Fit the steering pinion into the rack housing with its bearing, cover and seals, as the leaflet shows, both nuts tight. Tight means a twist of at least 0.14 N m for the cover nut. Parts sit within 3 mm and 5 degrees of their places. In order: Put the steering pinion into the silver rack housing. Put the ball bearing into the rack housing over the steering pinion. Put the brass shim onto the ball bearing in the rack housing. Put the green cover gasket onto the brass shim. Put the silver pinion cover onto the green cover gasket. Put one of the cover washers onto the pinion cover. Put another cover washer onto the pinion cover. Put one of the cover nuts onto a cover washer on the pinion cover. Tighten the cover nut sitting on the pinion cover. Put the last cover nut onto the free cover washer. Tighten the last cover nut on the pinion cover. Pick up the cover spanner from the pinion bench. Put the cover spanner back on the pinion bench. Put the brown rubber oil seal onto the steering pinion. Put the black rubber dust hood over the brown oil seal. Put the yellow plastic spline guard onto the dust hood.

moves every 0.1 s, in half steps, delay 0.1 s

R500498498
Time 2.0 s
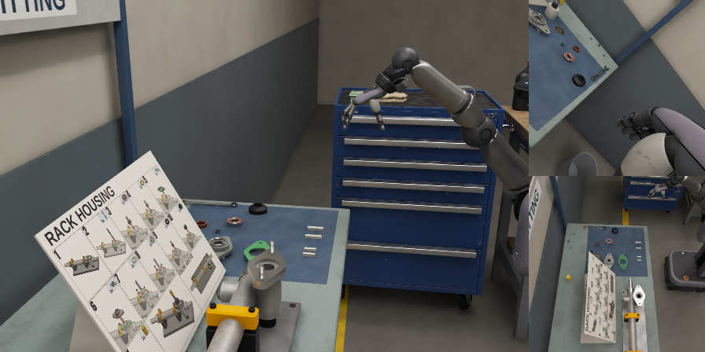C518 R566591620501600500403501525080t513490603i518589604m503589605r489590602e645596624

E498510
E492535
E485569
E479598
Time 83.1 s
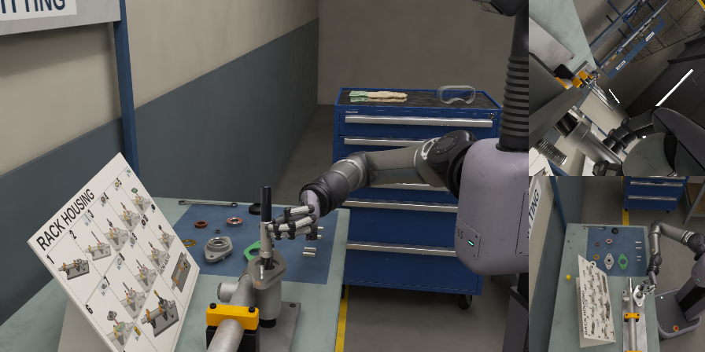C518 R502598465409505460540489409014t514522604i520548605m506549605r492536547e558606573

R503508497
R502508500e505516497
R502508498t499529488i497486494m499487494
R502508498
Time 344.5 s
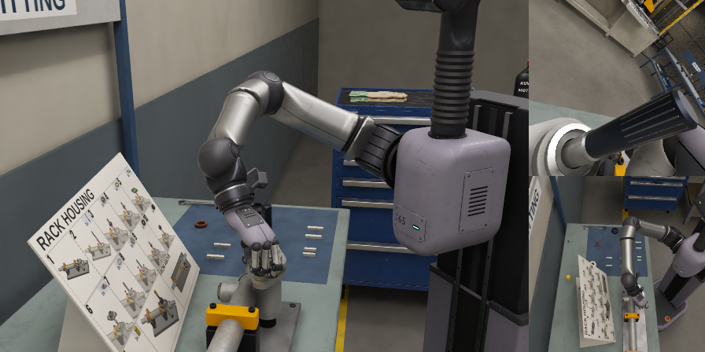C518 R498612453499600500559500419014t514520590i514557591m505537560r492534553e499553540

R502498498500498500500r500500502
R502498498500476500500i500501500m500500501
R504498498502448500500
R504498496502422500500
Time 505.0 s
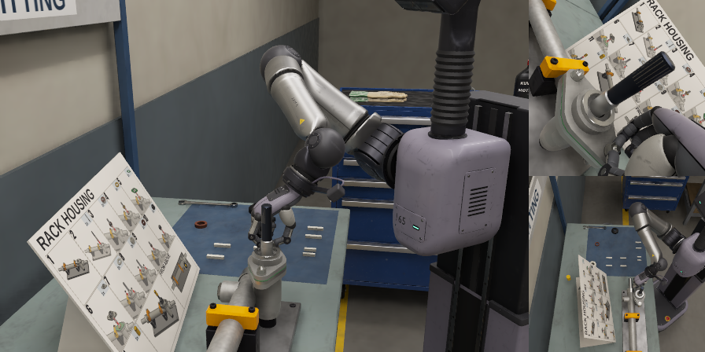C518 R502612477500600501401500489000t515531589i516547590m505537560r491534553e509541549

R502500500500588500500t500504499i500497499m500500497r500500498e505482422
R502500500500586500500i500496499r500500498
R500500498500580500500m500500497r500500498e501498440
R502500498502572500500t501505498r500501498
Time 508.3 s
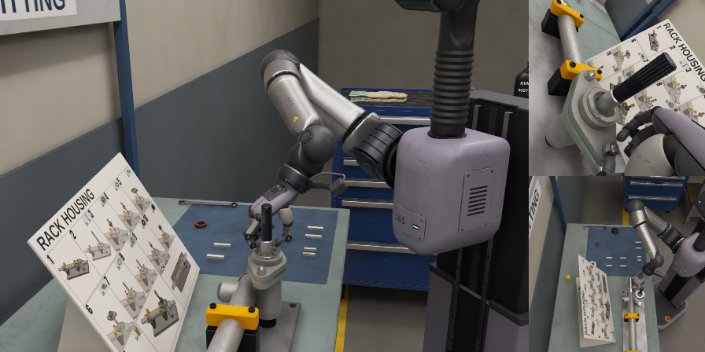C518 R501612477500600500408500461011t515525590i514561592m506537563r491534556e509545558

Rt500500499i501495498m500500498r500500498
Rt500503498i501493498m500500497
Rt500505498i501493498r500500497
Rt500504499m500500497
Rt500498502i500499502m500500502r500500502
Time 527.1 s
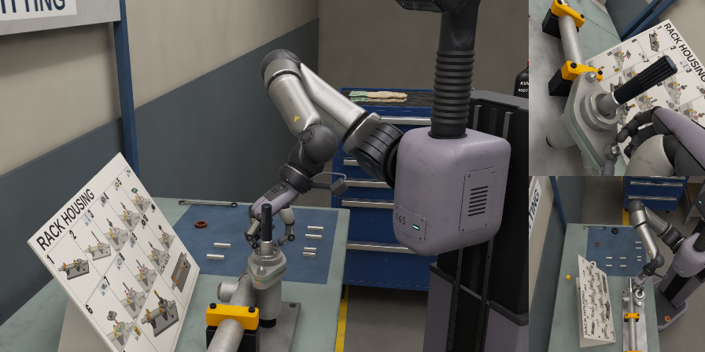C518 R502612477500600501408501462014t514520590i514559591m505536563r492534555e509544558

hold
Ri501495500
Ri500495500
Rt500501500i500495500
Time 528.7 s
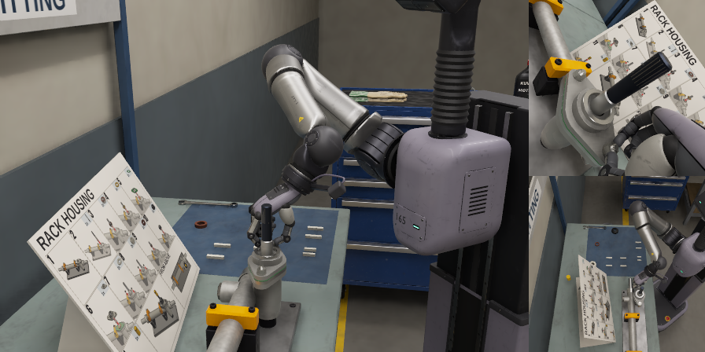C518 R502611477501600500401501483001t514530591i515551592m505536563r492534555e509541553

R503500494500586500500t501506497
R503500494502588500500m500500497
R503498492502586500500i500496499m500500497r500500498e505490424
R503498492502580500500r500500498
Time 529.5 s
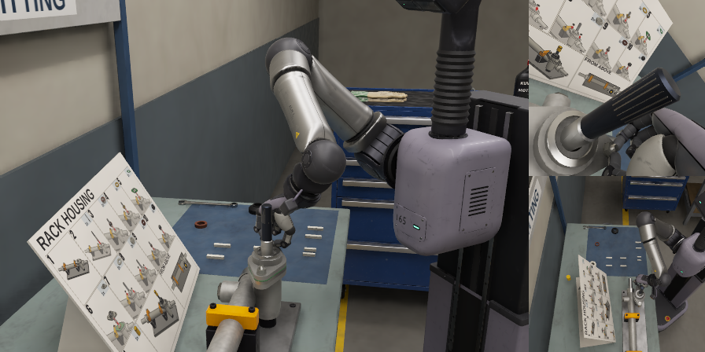C518 R502612478501600500429501570000t512532589i516546590m506537557r492534550e511536529

Rt503497501i499504500m500499502r500500502
Rt502490502i498510501m500500505r500499505
Rt502488501i498511501m499500505r500500506
R498500496m499500504
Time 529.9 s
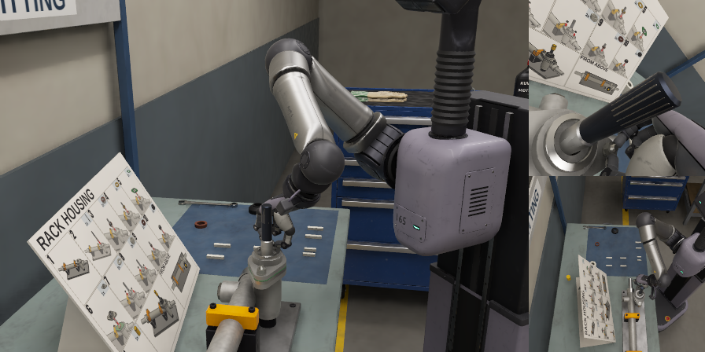C518 R502612478501600500431501572005t513526591i515553591m506537559r492533553e511536528

Rm500500502
hold
hold
R500498498500484500500
R500500498500458500500
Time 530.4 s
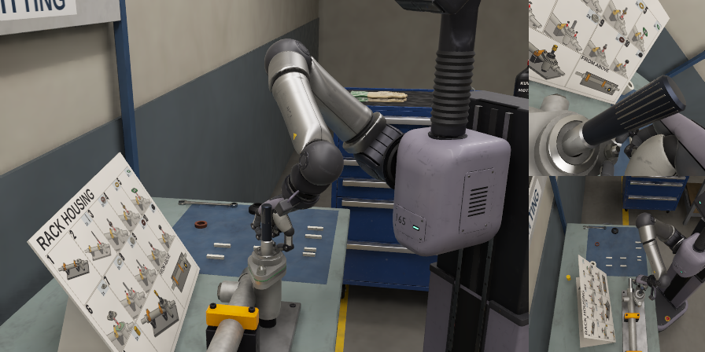C518 R502612478501600500431501572015t514520591i514558592m505537562r492534555e511536528

R500498500500428500500e496500548
R500498502500408500500
R498498502500396500500e488516585
R498500500500392502500
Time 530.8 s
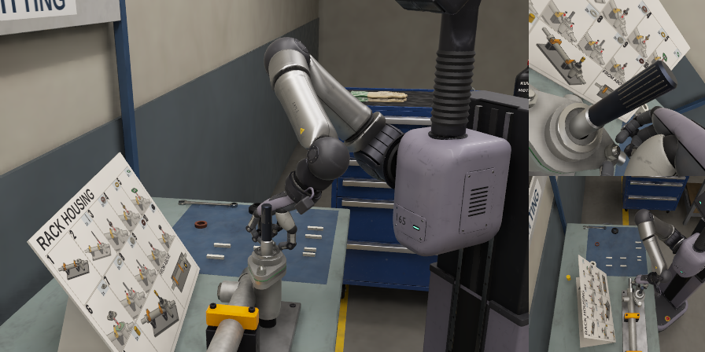C518 R501612477501600500409501541015t514520591i514558592m505537562r492534555e511536535

R498498498500398502500
R500498496500406500500e493542596
R500498496500430500500
R500500496500460500500
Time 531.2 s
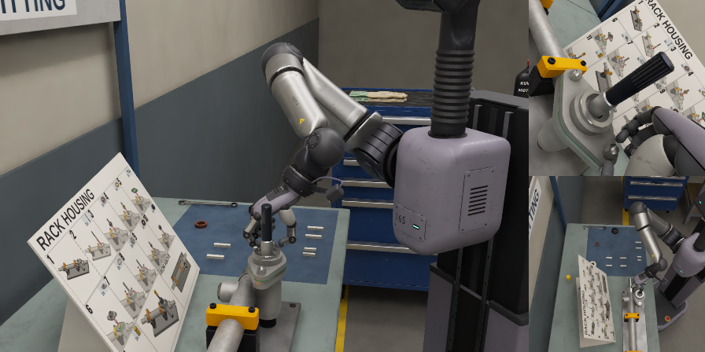C518 R501612477501600501402501478015t514520591i514559592m505537562r492534555e509541552

hold
hold
hold
hold
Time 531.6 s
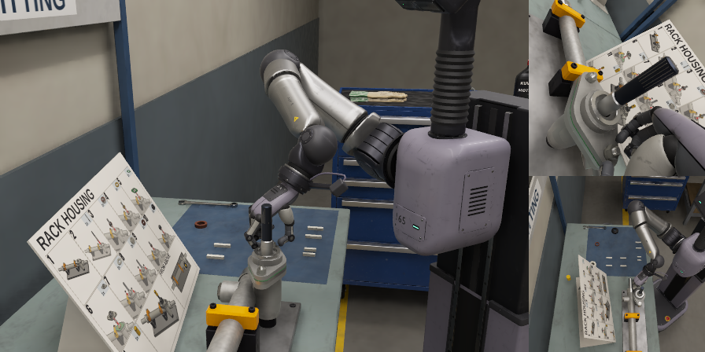C518 R501612476500600501408501461015t514520591i514558591m505537562r492534555e509544558

R502500500500490500500
R502500498500480500500t501504500i501496500
R502500498500482500500t501505500i501495500
Ri501495500
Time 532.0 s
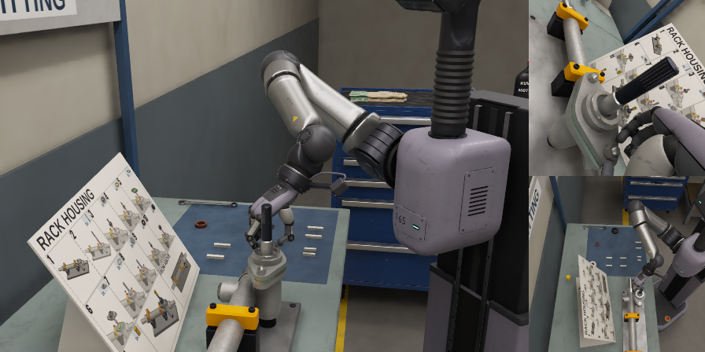C518 R502612476500600501410501456014t514520591i514558591m505537562r492534555e509545559

Rt500503500i500495500
Ri500495500
Rt500502500i500495500
Rt500503500i501495500
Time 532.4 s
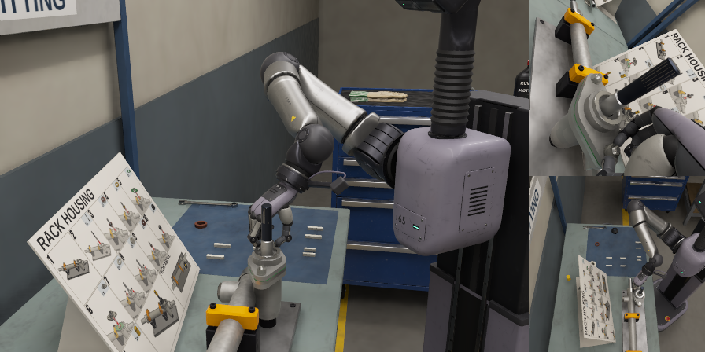C518 R502612476500600501412501453006t515525591i515551592m506537562r492534555e509546560

Ri501495500
Rt500501500i500497500
Rt500502498i500497498
Rt501506497i501494497m500499497r500500498
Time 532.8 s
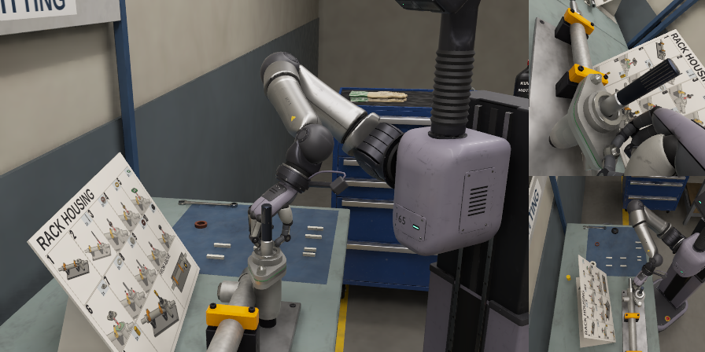C518 R502612476500600501412501453004t515526591i516548592m506537563r492534555e509546560

Rt501508496i502492496m500500497
R502500500500504500500r500500497
R504500500500522500500m500500497
R504498500500546500500r500500498
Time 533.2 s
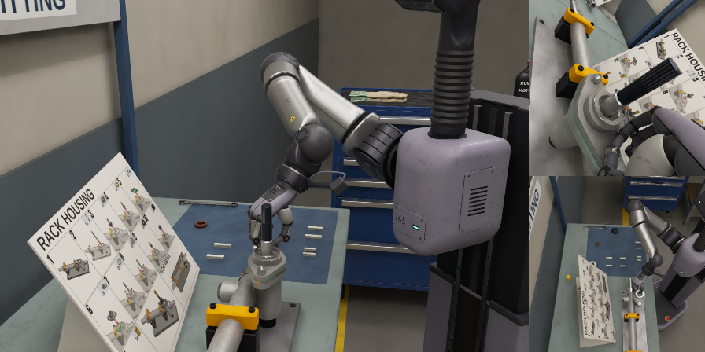C518 R501612476500600501412501453000t515529589i517545591m506537560r492534553e509546560

R504498500500568500500m500500497r500500498e500464430
R504498500500582502500r500500498
R506500501500592502500m500500497r500500498
R506500501502596500500t501505499r500500498e506476408
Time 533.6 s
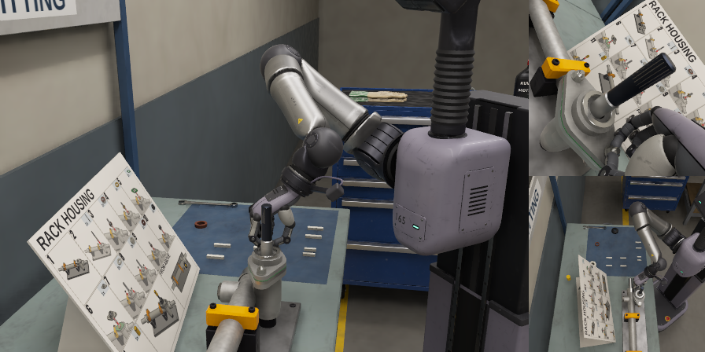C518 R501612477501600500401501488000t514529589i517545591m506537557r492534551e509540550

R506500501502594500500m500500498r500500498
R506500501500590500500m500500498r500501498
R506500501500582500500e504498438
R506500499500570500500i500494497m500501498
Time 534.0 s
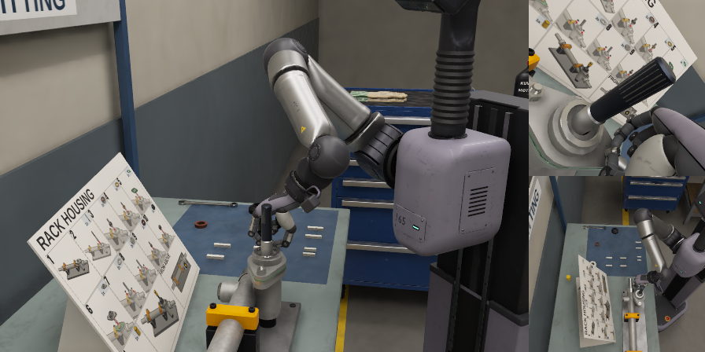C518 R501612477501600500411501546000t514529590i517545591m506537554r492534548e511536534

R504500498500546500500m500501499r500501499
R504500498i499496498m500500501r500500501
Rt501501500i499500500m500499504r500499503
Rt501498500i500504500m500499505r500499504
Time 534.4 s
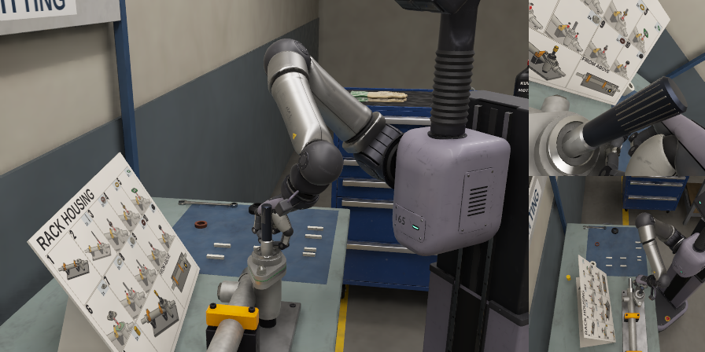C518 R501612477501600500431501572000t514530590i516546591m506538553r492535547e511536528

Rt500494501i500508501m500499504r500499504
Rt500490501i499512501m500499504r500499504
Rt499493501m500500504
Rt500496500i499506500r500500503
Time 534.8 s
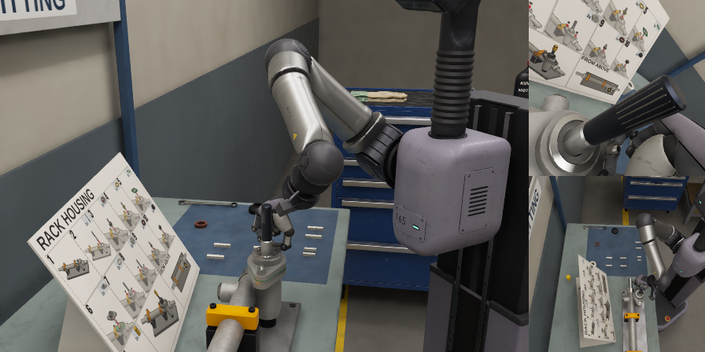C518 R502612477501600500431501572008t514524590i516553591m506536558r492534552e511536528

Ri499502500m499500502
R500500498500496500500
R500500500500470500500m500500501e496502518
R500498500500440500500
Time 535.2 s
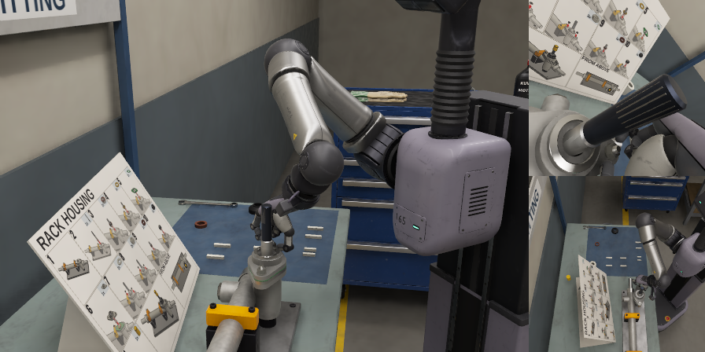C518 R502612477501600500430501572015t514520590i514559592m505536562r492534555e511536528

R500498500500414500500e494504562
R498498500500398500500
R498498500500390502500e489522597
R498498500500388502500
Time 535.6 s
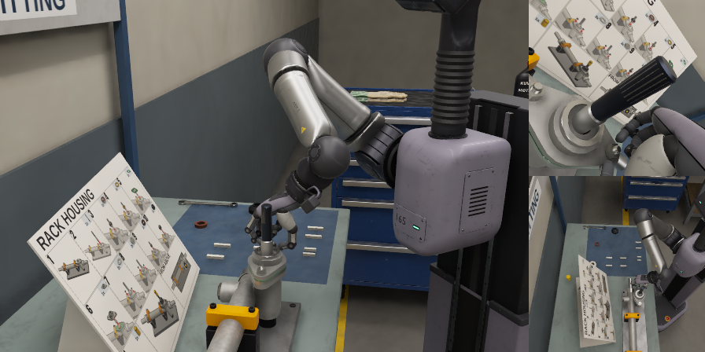C518 R501612477501600500405501532015t514520590i514559592m505536562r492534555e510537538

R500498498500396502500
R500498498500412500500
R502498496500444500500e497534558
R505500494500474500500
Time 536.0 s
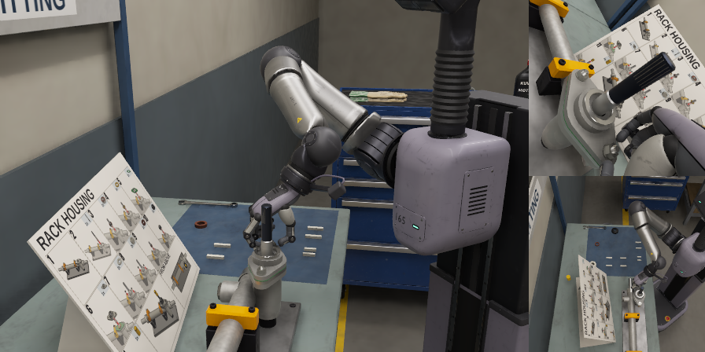C518 R501612477500600501405501468016t514520590i514561592m505536562r492534555e509543556

hold
R502500498500498500500
hold
hold
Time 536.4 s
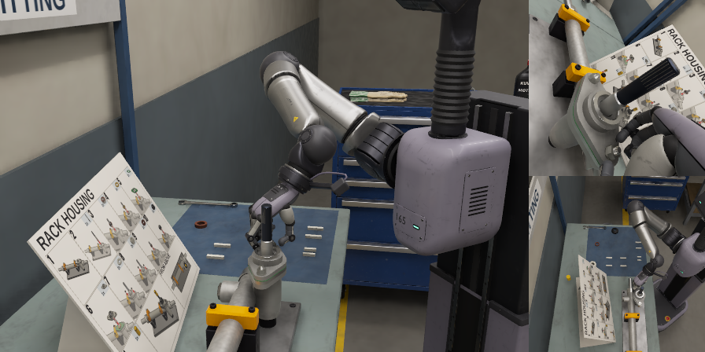C518 R502612476500600501410500457015t514520590i514559592m505536562r492534555e508546559

hold
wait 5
Rt500504500i500496500
Rt500505500i500495500
Ri500495500
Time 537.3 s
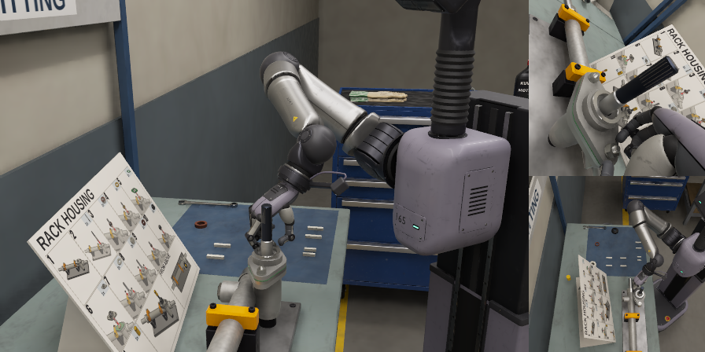C518 R502612477500600501410500457014t514520590i514558592m505536562r492534555e509546559

Ri500495500
Ri501495500
Rt500502500i501495500
Rt500502500i501495500
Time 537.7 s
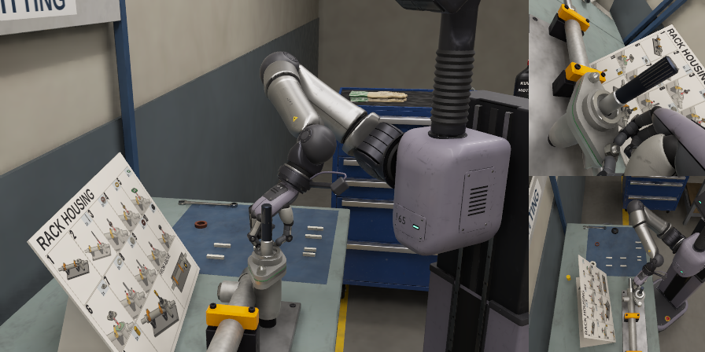C518 R502612477500600501410500457006t514525590i515552592m506536562r492534555e509546560

Rt500503500i499500500
Rt500503500i499501500
Rt500503500
Rt500504500
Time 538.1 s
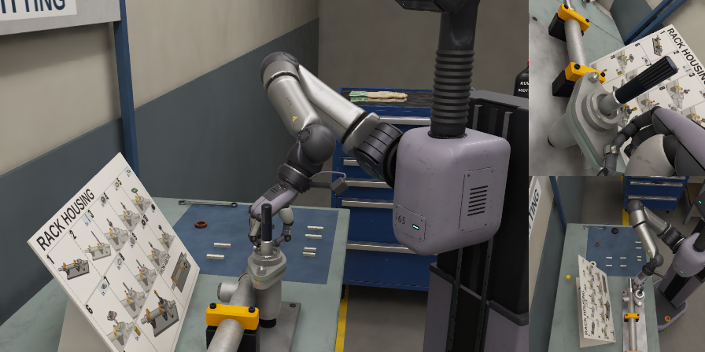C518 R502612477500600501410500457003t514527591i515550592m506537562r492534555e509546560

Rt500504500
Rt500500499i500498499
Rt501502498i501496498m500500499r500500499
R500500496500504500500t501505497i501493497m500500497r500500497
